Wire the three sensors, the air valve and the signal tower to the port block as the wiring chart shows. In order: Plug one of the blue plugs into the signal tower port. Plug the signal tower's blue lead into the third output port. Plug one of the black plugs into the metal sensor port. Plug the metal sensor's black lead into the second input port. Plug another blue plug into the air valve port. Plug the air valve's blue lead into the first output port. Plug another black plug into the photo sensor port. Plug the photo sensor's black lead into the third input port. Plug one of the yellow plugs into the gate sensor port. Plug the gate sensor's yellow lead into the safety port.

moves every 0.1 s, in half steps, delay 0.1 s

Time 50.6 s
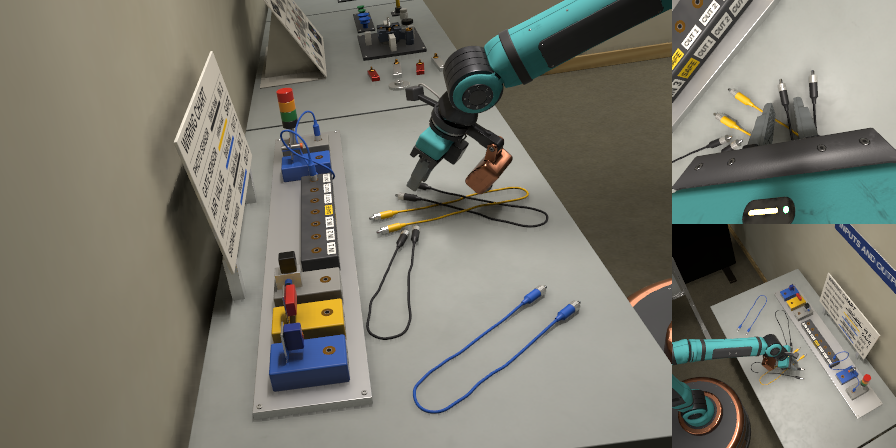C531 R517650529458586527555500584027

R494510504
R494512504
R494512504
R495512502
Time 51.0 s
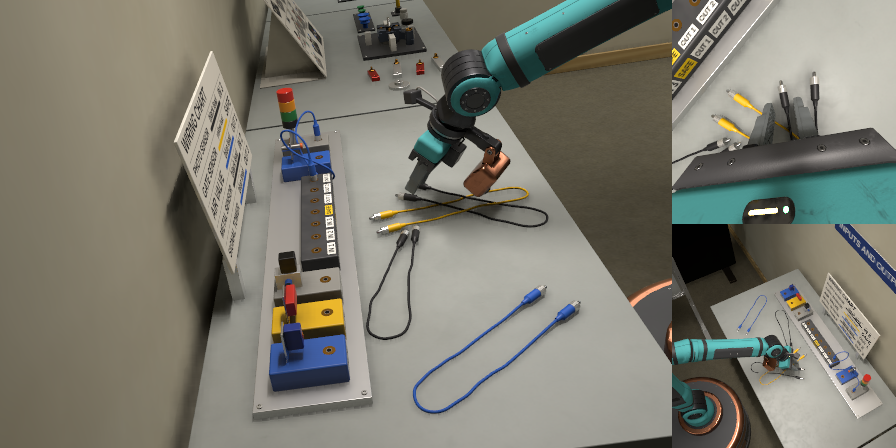C531 R516652530458587527554500584027

R495512502
R495510502
R496510505
R496510505
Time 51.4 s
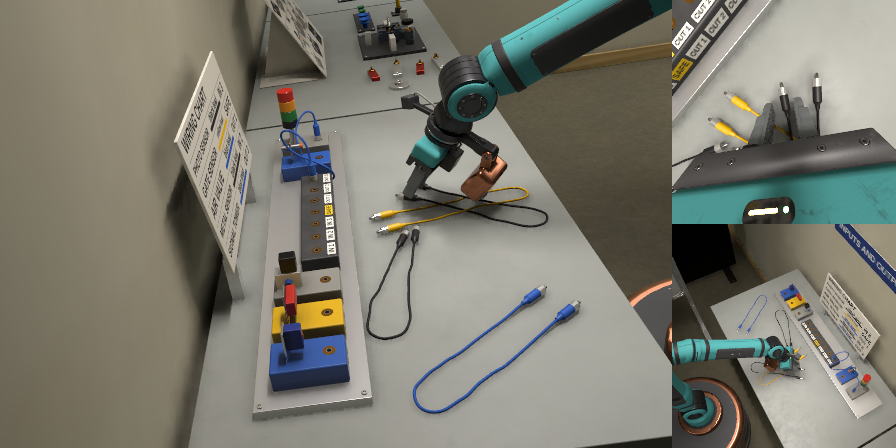C531 R514654530458587527554500584027

R496512505
R495512502
R497512503
R497512503
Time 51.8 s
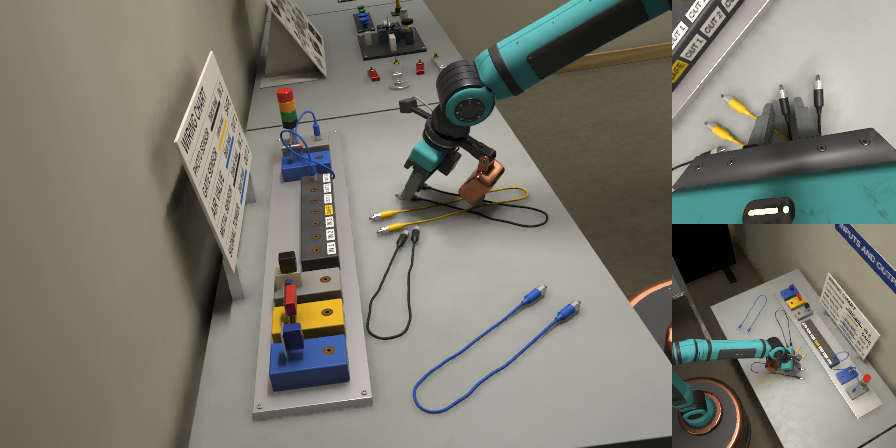C531 R514656531458587527554500584027

R497512503
R497508503
hold
hold
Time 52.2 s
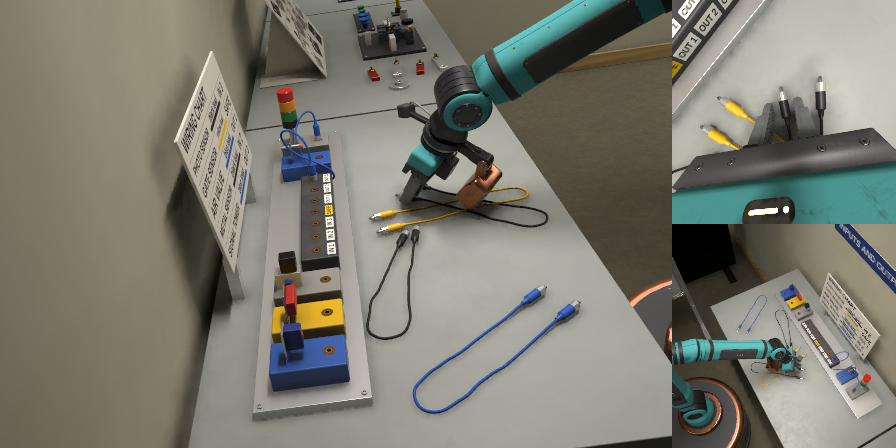C531 R513658531458587527554500584027

R502498501
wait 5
R502500501
hold
hold
R502500501500500500473
hold
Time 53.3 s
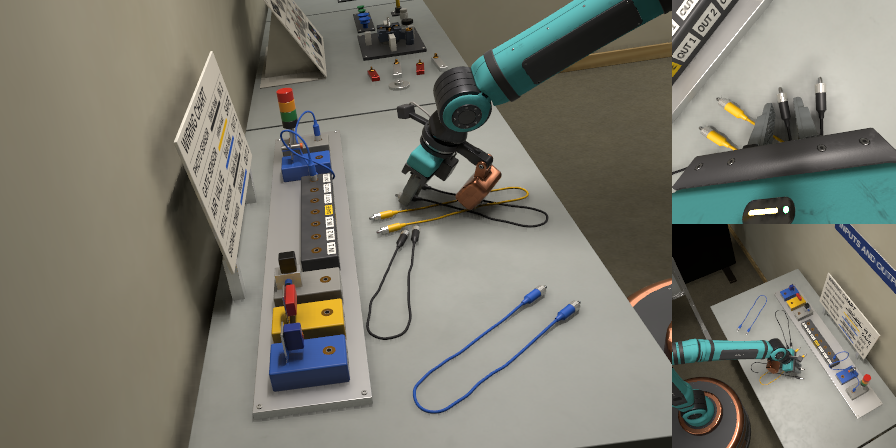C531 R513658532458587527554500584027

hold
hold
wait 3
R498490506
R493476512
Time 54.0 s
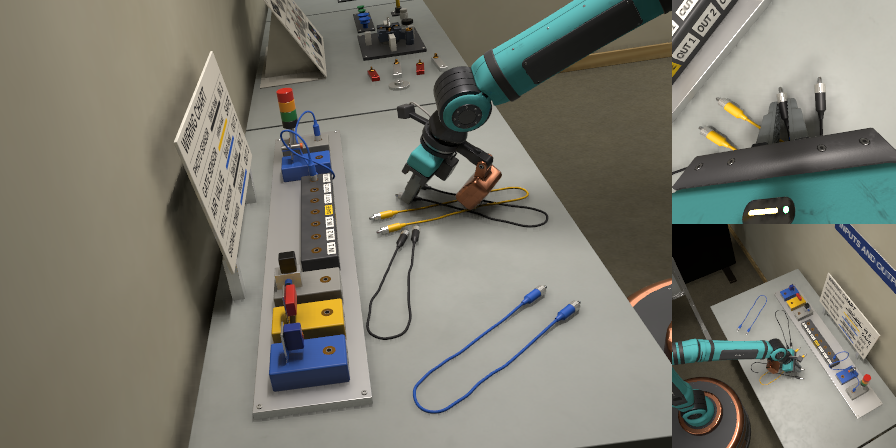C531 R513658532458587527554500584012

R484454530
R479436550497500501500
R477430562490510503500
R479436567483520506500
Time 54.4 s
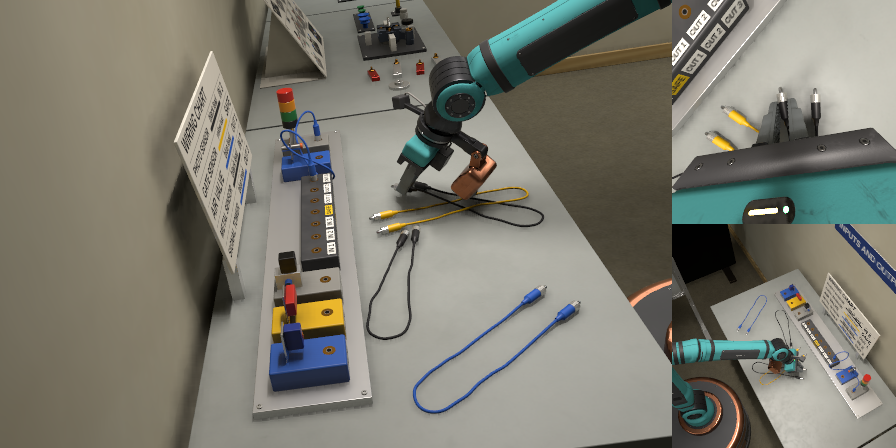C531 R511653535458587526554500584012

R481444563475528510500
R482452559470532512500
R484460554468534511500
R487466551468534511500
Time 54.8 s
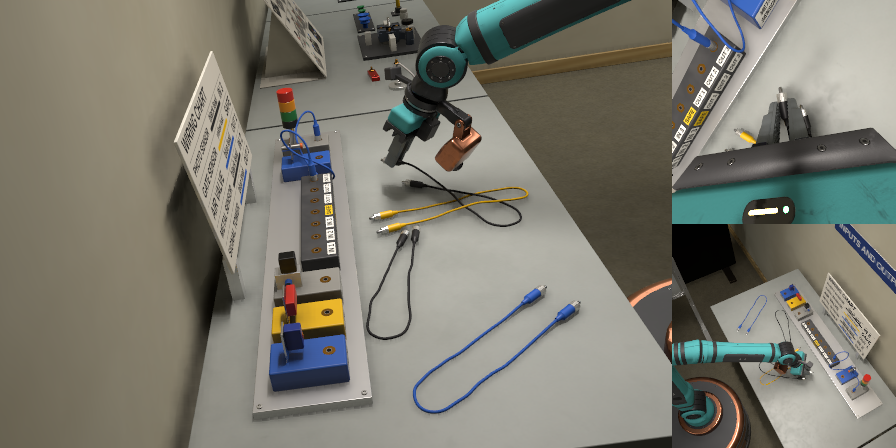C531 R507644547457588520565514575012

R487468546468536511500
R487470546468536511500
R486472542468536511500
R486476542468534511500
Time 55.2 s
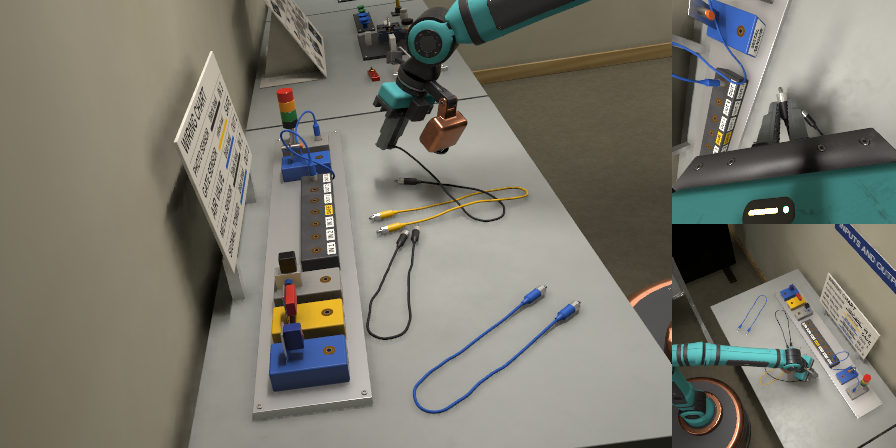C531 R505640553455588514575528559012

R488476538468534511500
R489478536468534511500
R487478534468536511500
R485480533468536511500
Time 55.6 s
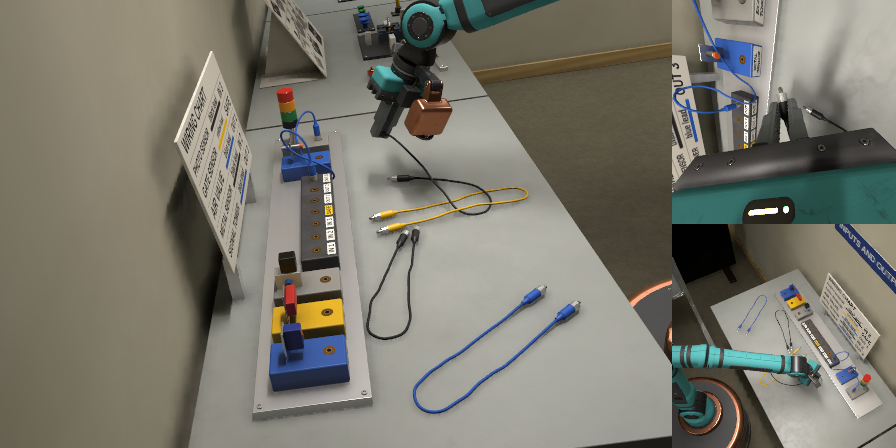C531 R502636560452588507583542538012

R486482531468536511500
R485482529468534511500
R488484527468534511500
R488484526468534511500
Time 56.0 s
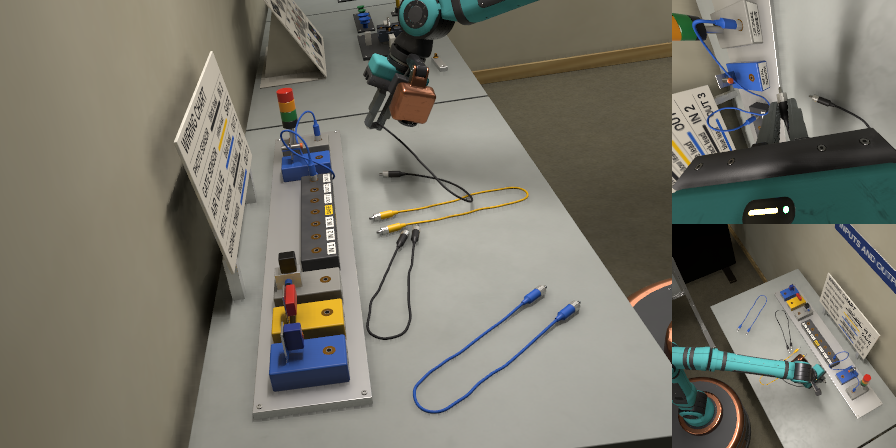C531 R500634565448585502585551513012

R486484525469534510500
R485484522469534510500
R484486520466534511500
R485488518466534511500
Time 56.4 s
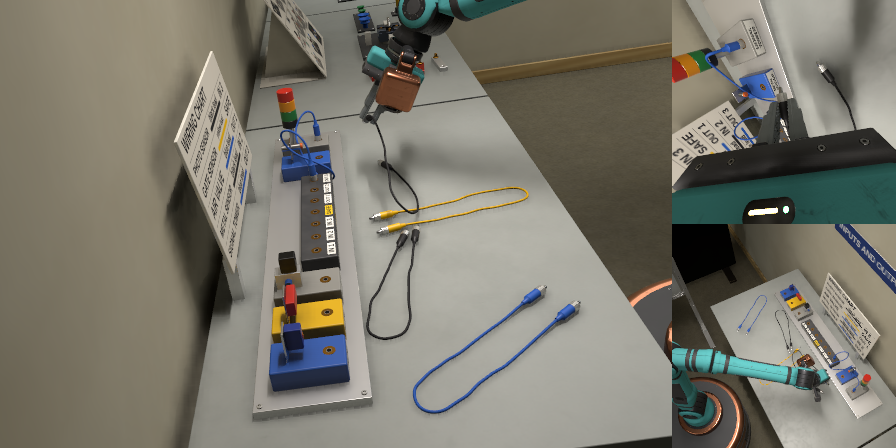C531 R497632569443582497581556485012

R485488518466534511500
R484488515468534511500
R482490513468534511500
R483490511466534511500
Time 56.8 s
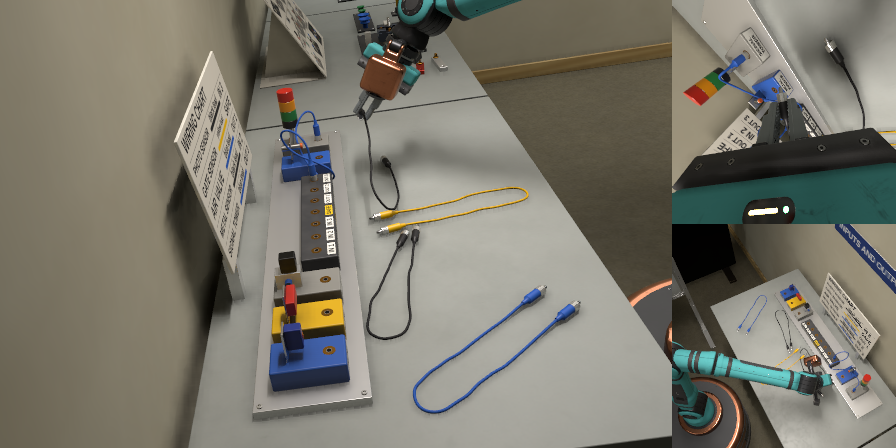C531 R495630572438578493574556463012

R483492511466534511500
R483492511466534511500
R482492508466534511500
R483494506466534511500
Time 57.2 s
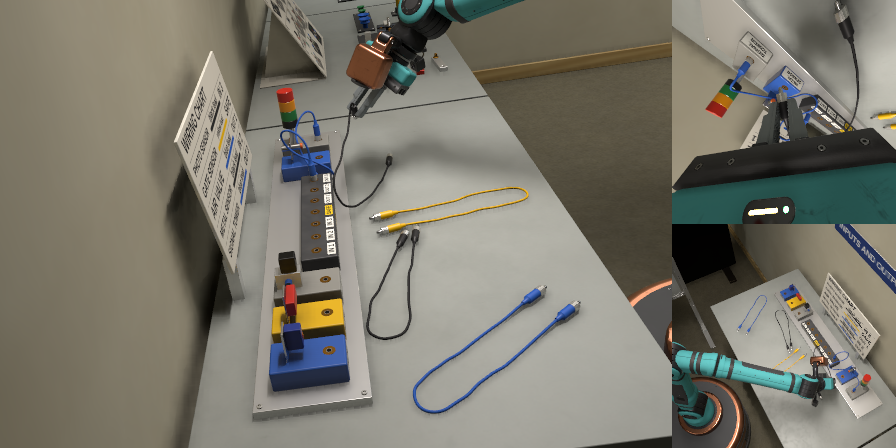C531 R491629574432573491561550438012

R482494504466534511500
R480496501466534511500
R479496499466532511500
R477498498466532511500
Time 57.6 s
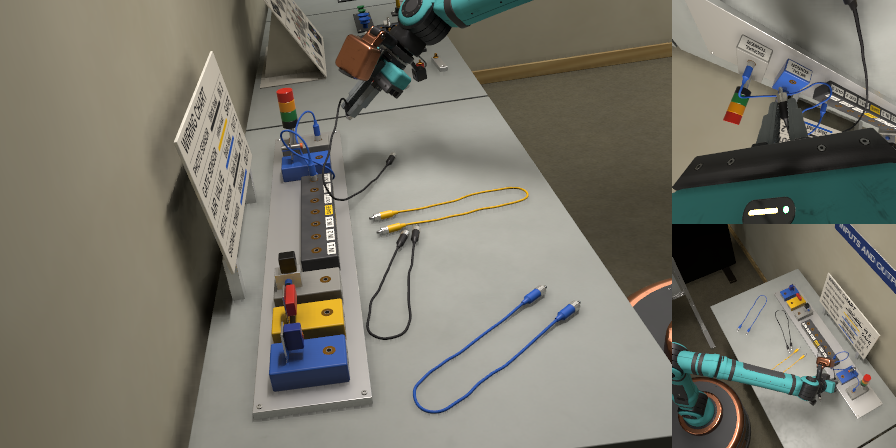C531 R488629575426567492545539420012

R476498495465532513500
R475500493465532513500
R474502490465532513500
R474506488465532513500
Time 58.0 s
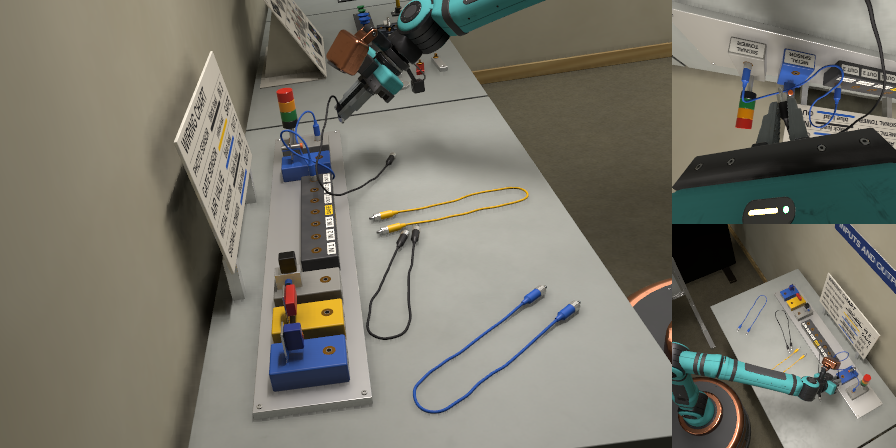C531 R484629574422562492530527408012

R471510485465532513500
R468514482465532513500
R460526476471526510500
R455538472478520507500
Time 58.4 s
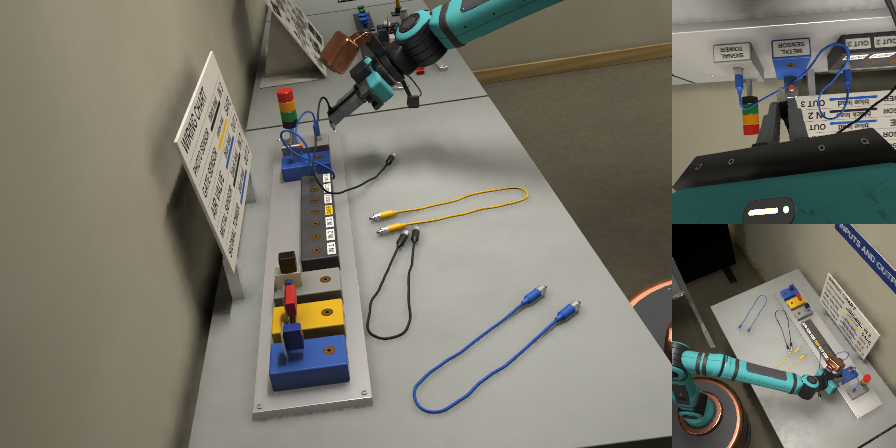C531 R479631572417555495512510401012

R459542478
R468534484
R484520492
R493508495499500502500
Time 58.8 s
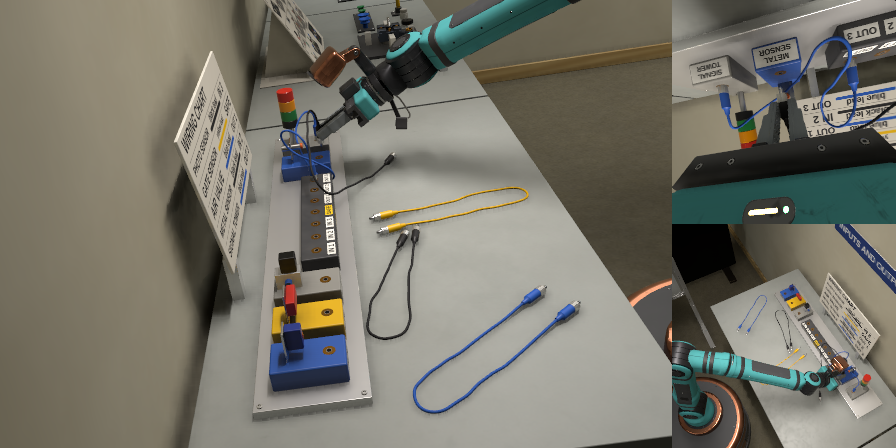C531 R473637569415553498503501400012

hold
hold
hold
hold
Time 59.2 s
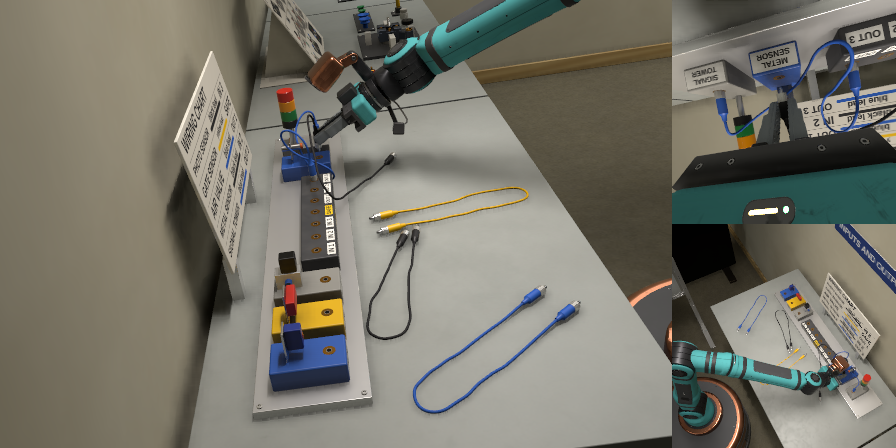C531 R472639569415552498503501400012

hold
hold
R503496497
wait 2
R503498499
R501502498
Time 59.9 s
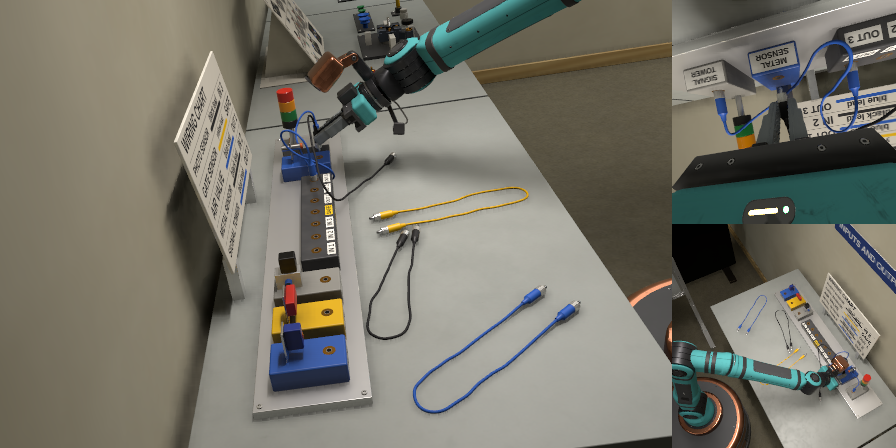C531 R472639568415552497503501400012

R501506498
R500508496
R501508498
R501508498
